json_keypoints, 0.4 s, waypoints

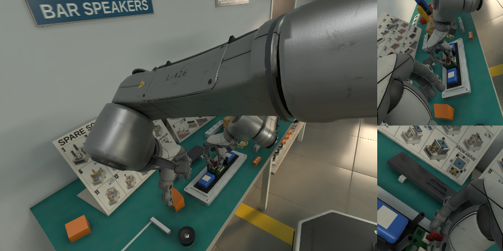R 606 195 48, 4 -1 -100, 99 -16 4, 16, tips 16 34 134, 26 67 135, 6 66 135, -11 43 71. L 566 486 218, 0 0 -100, -21 98 0, 66, tips 12 -10 134, 26 -92 135, 7 -92 135, -11 -44 71. Base. Camera 347 744 565, 48 -73 -49, -86 -49 -11
{"right": {"points": [601.7, 196.3, 167.9, 588.3, 198.2, 47.3, 623.7, 192.3, 48.7], "thumb": [15.9, 34.4, 134.3], "index": [26.0, 66.9, 135.4], "middle": [6.2, 66.2, 134.8], "ring": [-10.6, 43.3, 71.1]}, "left": {"points": [566.5, 486.5, 337.9, 557.4, 528.2, 217.8, 575.1, 443.9, 218.1], "thumb": [11.9, -9.7, 133.6], "index": [25.7, -92.0, 135.1], "middle": [6.7, -92.3, 135.4], "ring": [-10.6, -43.7, 71.3]}, "base": [0.0, 0.0, 0.000]}

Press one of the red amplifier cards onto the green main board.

{"right": {"points": [601.5, 194.9, 160.7, 588.0, 196.8, 40.1, 623.6, 190.9, 41.4], "thumb": [15.7, 34.4, 134.3], "index": [26.0, 67.0, 135.4], "middle": [6.2, 66.1, 134.8], "ring": [-10.6, 43.3, 71.2]}, "left": {"points": [566.4, 486.3, 338.0, 557.3, 528.2, 217.9, 575.0, 443.6, 218.2], "thumb": [12.2, -9.8, 133.6], "index": [25.7, -91.6, 135.1], "middle": [6.6, -92.5, 135.4], "ring": [-10.5, -43.7, 71.4]}, "base": [0.0, -0.1, 0.000]}
